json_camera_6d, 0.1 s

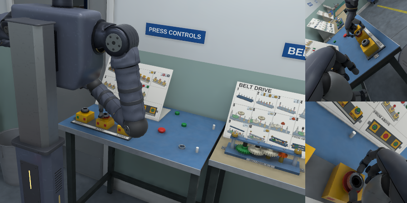R -236 76 1460, -8 92 38, 51 -29 81, 22, tips 16 21 108, 18 71 108, 7 45 63, -10 43 56, -22 42 51. L -567 -130 1598, 14 96 25, -85 -1 53, 19, tips 15 -23 125, 15 -70 125, 6 -43 74, -10 -41 66, -22 -39 59. Camera 700, 8 -92 -38
{"right": {"position": [-0.236, 0.076, 1.460], "rotation": [-0.858, -0.256, 0.445, 0.507, -0.288, 0.812], "gripper": 0.022, "thumb": [0.016, 0.021, 0.108], "index": [0.018, 0.071, 0.108], "middle": [0.007, 0.045, 0.063], "ring": [-0.010, 0.043, 0.056], "little": [-0.022, 0.042, 0.051]}, "left": {"position": [-0.567, -0.130, 1.598], "rotation": [-0.507, 0.284, -0.814, -0.850, -0.010, 0.526], "gripper": 0.019, "thumb": [0.015, -0.023, 0.125], "index": [0.015, -0.070, 0.125], "middle": [0.006, -0.043, 0.074], "ring": [-0.010, -0.041, 0.066], "little": [-0.022, -0.039, 0.059]}}

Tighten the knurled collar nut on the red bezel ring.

{"right": {"position": [-0.236, 0.076, 1.460], "rotation": [-0.858, -0.255, 0.445, 0.507, -0.287, 0.813], "gripper": 0.032, "thumb": [0.015, 0.014, 0.108], "index": [0.017, 0.078, 0.108], "middle": [0.007, 0.043, 0.070], "ring": [-0.010, 0.042, 0.060], "little": [-0.022, 0.041, 0.054]}, "left": {"position": [-0.567, -0.130, 1.598], "rotation": [-0.507, 0.284, -0.814, -0.850, -0.010, 0.526], "gripper": 0.019, "thumb": [0.015, -0.023, 0.125], "index": [0.015, -0.070, 0.125], "middle": [0.006, -0.043, 0.074], "ring": [-0.010, -0.040, 0.065], "little": [-0.021, -0.039, 0.059]}}
